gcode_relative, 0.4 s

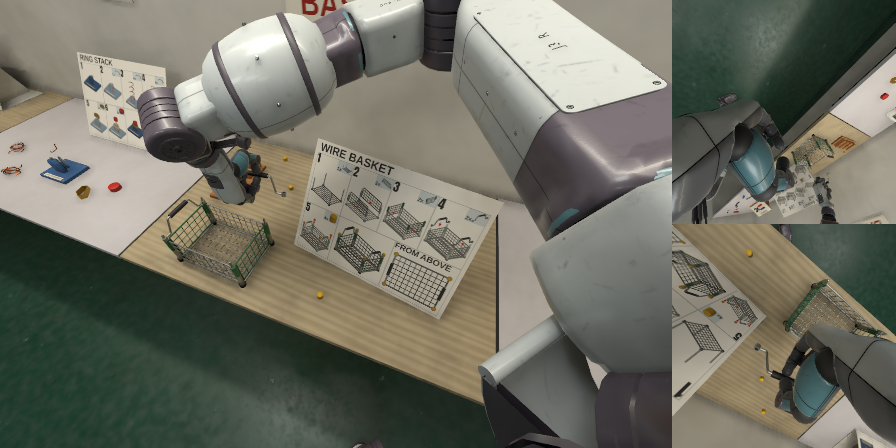R 697 -95 1055, 63 -63 -45, -28 36 -89, 0, tips 25 45 133, 27 70 136, 9 56 79. L 523 592 1136, 33 -94 3, 5 5 100, 5, tips 24 -40 133, 27 -76 136, 9 -54 93. Base. Head -27 51. Camera 160 -34 1480, 56 -29 -77, -46 -89 0

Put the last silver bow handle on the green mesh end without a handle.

T1 G91 G1 X-37.2 Y47.7 Z1.5 A-7.4 B-8.6 C33.9 S0.2
T2 G91 G1 X0.0 Y0.0 Z0.0 A0.0 B0.0 C0.0 S4.7
